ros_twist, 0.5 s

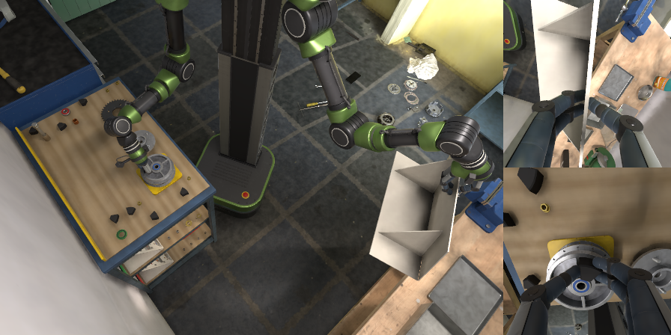R 459 -229 952, -3 2 -100, -49 -87 -1, 17, tips 0 -17 145, 12 16 145, -12 18 147. L 341 782 1344, 2 22 -97, 7 97 23, 0, tips 0 6 145, 12 -8 146, -12 -8 146. Base. Camera 904 296 2176, -44 -9 -89, -33 94 7

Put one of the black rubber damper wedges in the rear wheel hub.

right_twist: {linear: {x: 0.000, y: 0.000, z: 0.029}, angular: {x: 0.00, y: 0.00, z: 0.00}}
right_gripper: {position: 0.002}
right_thumb: {thumb_x: 0.000, thumb_y: 0.000, thumb_z: 0.000}
right_index: {index_x: 0.000, index_y: 0.000, index_z: 0.000}
right_middle: {middle_x: 0.000, middle_y: 0.000, middle_z: 0.000}
left_twist: {linear: {x: 0.001, y: -0.001, z: 0.000}, angular: {x: 0.00, y: 0.00, z: 0.00}}
left_gripper: {position: 0.000}
left_thumb: {thumb_x: 0.000, thumb_y: 0.000, thumb_z: 0.000}
left_index: {index_x: 0.000, index_y: 0.000, index_z: 0.000}
left_middle: {middle_x: 0.000, middle_y: 0.000, middle_z: 0.000}
cmd_vel: {linear: {x: 0.000, y: 0.000}, angular: {z: 0.000}}
